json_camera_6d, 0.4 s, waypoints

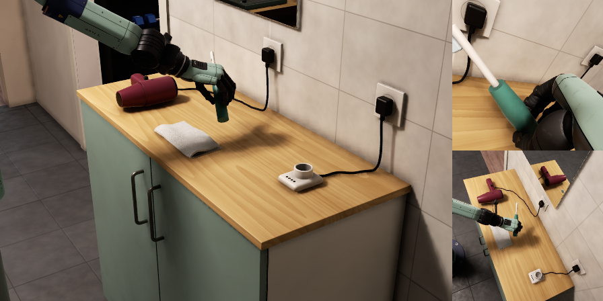R -17 -139 1678, 32 73 61, 95 -27 -17, 22, tips 16 28 124, 22 64 125, 4 66 125, -13 62 122, -28 62 109. Camera 731, -1 -90 -44
{"arm": {"position": [-0.017, -0.139, 1.678], "rotation": [-0.042, -0.630, 0.775, 0.947, -0.272, -0.170], "gripper": 0.022, "thumb": [0.016, 0.028, 0.124], "index": [0.022, 0.064, 0.125], "middle": [0.004, 0.066, 0.125], "ring": [-0.013, 0.062, 0.122], "little": [-0.028, 0.062, 0.109]}}

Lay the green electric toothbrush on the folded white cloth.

{"arm": {"position": [-0.048, -0.109, 1.658], "rotation": [-0.292, -0.256, 0.922, 0.922, -0.330, 0.201], "gripper": 0.007, "thumb": [0.016, 0.054, 0.115], "index": [0.021, 0.050, 0.121], "middle": [0.005, 0.057, 0.122], "ring": [-0.012, 0.058, 0.120], "little": [-0.028, 0.062, 0.109]}}
